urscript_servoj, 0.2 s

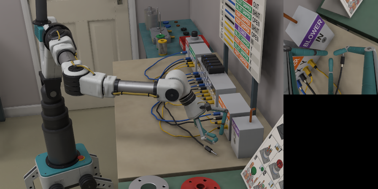R joints 110 101 -103 66 -92 53 -18, 471 -863 40, 47 -33 -82, -82 19 -54, 20, tips 0 -17 168, 14 8 168, -14 8 168. Torso joints 248. Base. Camera -253 -1905 877, 33 83 -45, 91 -40 -6
servoj([1.9186, 1.7553, -1.8032, 1.1440, -1.6079, 0.9219, -0.3111])
rq_move(226)
set_thumb([0.000, -0.017, 0.168])
set_index([0.014, 0.008, 0.168])
set_middle([-0.014, 0.008, 0.168])
set_torso([0.248])
set_base([0.000, 0.000, 0.0000])

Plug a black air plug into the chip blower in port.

servoj([1.8918, 1.7461, -1.7457, 1.2031, -1.7423, 1.0033, -0.0245])
rq_move(219)
set_thumb([0.000, -0.020, 0.168])
set_index([0.017, 0.010, 0.168])
set_middle([-0.017, 0.009, 0.168])
